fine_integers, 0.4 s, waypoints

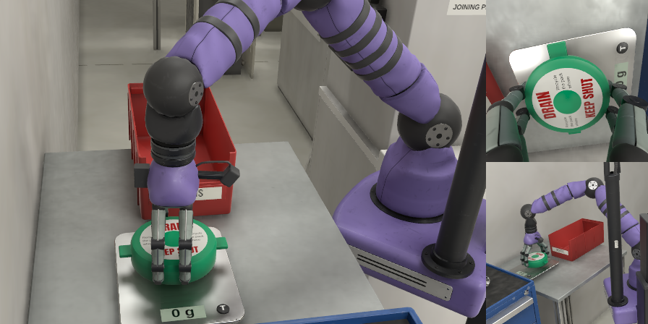R 263 505 904, -1 0 -100, -59 81 0, 111, tips 19 -63 148, 18 64 147, -18 63 148, -18 -63 149. Camera -201 1101 1481, 44 -75 -50, -84 -54 6
26266,50527,90440,9718,-29794,-41,11119,1886,-6342,14784,1842,6377,14742,-1842,6321,14831,-1842,-6272,14858

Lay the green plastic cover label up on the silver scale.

26307,50469,89415,9722,-29878,43,9686,1845,-3987,15030,1842,2607,14909,-1842,2728,15016,-1842,-2719,15024
